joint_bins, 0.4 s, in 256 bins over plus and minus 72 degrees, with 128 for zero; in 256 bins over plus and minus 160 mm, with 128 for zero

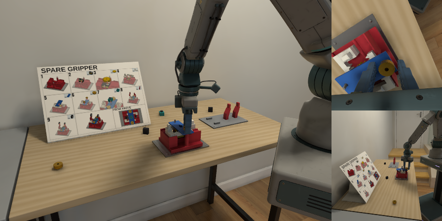R joints -40 38 -47 127 -129 -35 -75, 455 10 90, 0 0 -100, -50 87 0, 37. Torso joints 553. Base. Camera 172 670 415, 46 -82 -34, -87 -49 1

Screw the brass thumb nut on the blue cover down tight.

145 120 149 128 107 137 58 85 128 128 128 128
